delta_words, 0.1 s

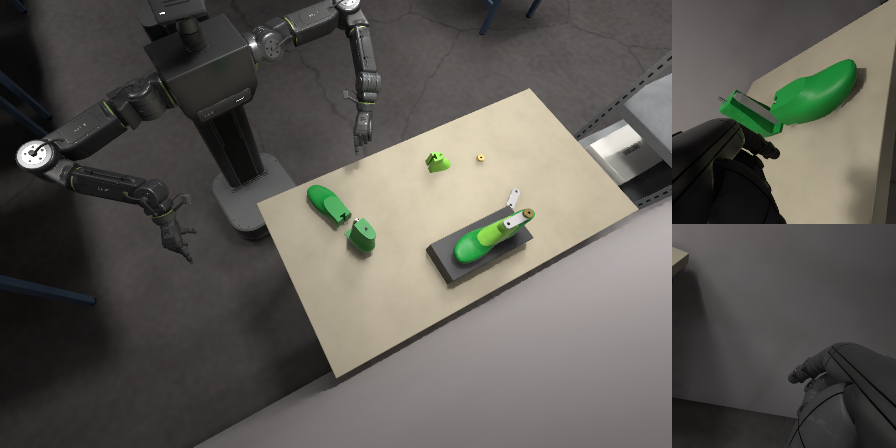R -420 985 306, 28 96 -3, 7 -5 -100, 61, tips 13 -11 103, 12 89 104, 5 37 62, -8 34 56, -18 33 50. L 115 982 701, 11 98 -15, 23 13 97, 61, tips 12 11 103, 13 -89 104, 5 -36 63, -8 -34 56, -18 -33 50. Base. Camera 1099, 3 93 37, 100 -3 0

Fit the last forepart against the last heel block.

R right 63 down 6 away 25 tipaway 1 ccw 7 tipright 1 open 1t501500500i500500500m500500500r500500500l500500500 L left 9 down 5 near 27 ccw 9 tipleft 6 close 1t500500500i500500500m500500500r500500500l500500500 B500500500
